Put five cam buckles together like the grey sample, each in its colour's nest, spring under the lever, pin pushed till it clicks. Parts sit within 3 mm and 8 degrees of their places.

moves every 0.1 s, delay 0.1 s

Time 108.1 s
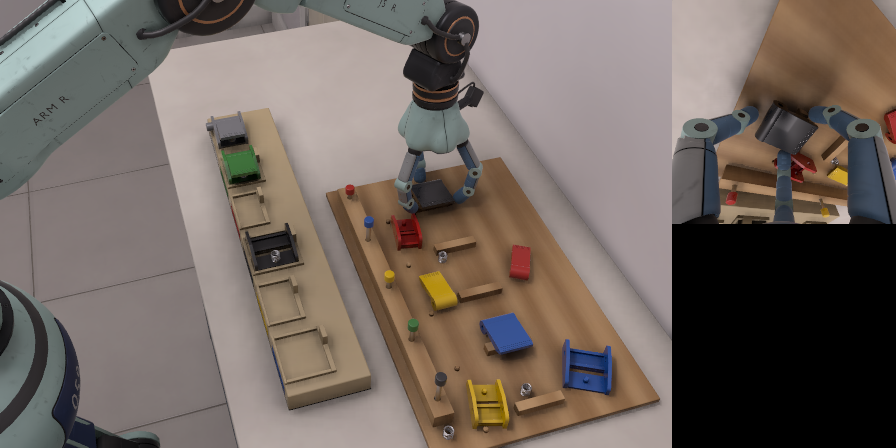C546 R534691448504599487528487405065t500459647i535520647m465520646e467588416

R501500499
R501500498
R501500498499501501500
hold
R500501500500500500500
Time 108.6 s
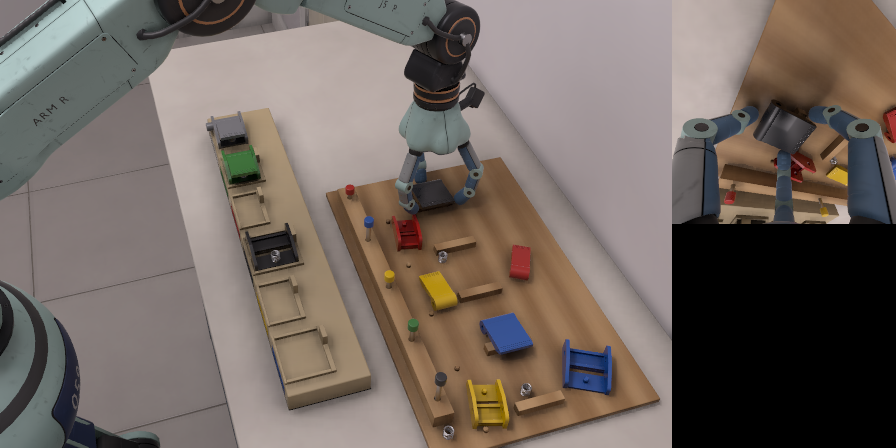C546 R534691448503599487528486405065t500459647i535520647m465520646e468588416

R500500500
R500500500
Rt500505500i495497500m504498500
hold
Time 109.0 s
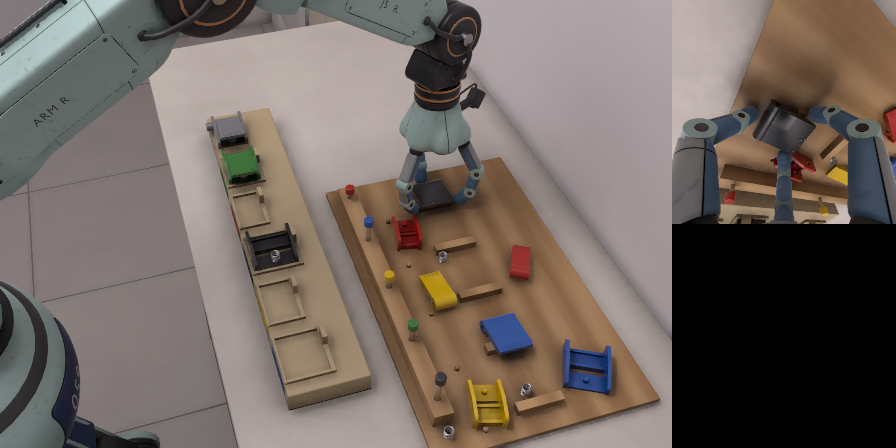C546 R534691448503599487528486405063t500460647i534520647m466520646e467588416

Rt500505500i495497500m504498500
Rt500505500i499500500m501499500
Rt500501500i498499499
Rt500503499i494496498m505497499
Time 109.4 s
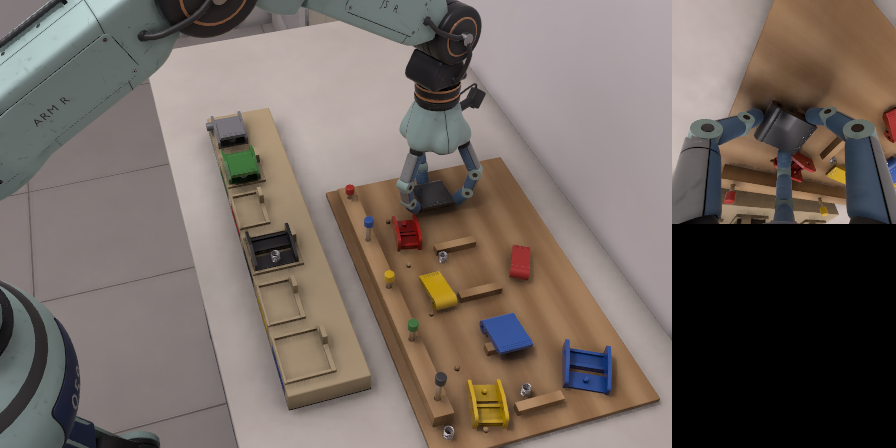C546 R534691448503599487528486405056t500466647i532518647m468519646e467588416

Rt500504499i492495498m507496499
hold
Rt500504499i492496498
hold
R500498500
R499495500m507496498
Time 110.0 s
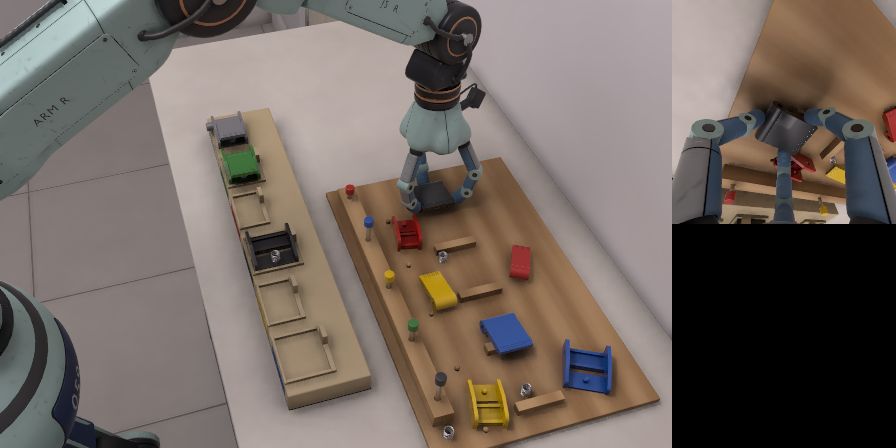C546 R534691448503599487528486405053t500467646i530517646m469518647e467588416

R499492500
R500490500
R500491500
R500493500
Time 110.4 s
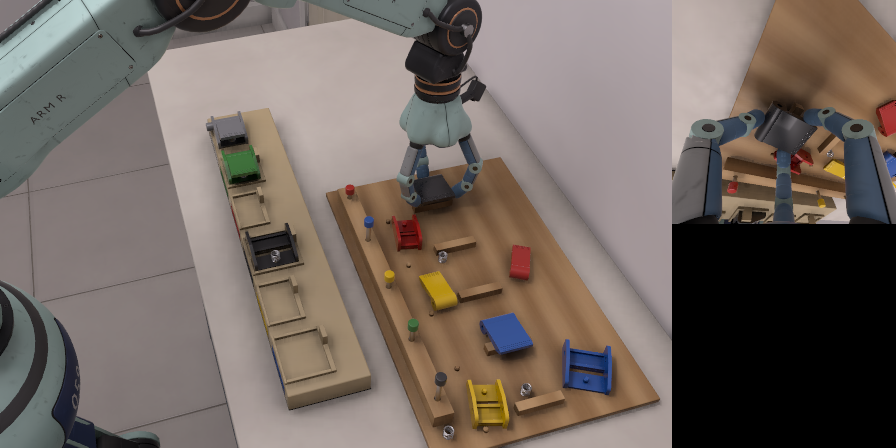C546 R534687448503599487528486405053t500467646i530517646m469517646e466586415

R500496500
hold
hold
R498495499
R495488498
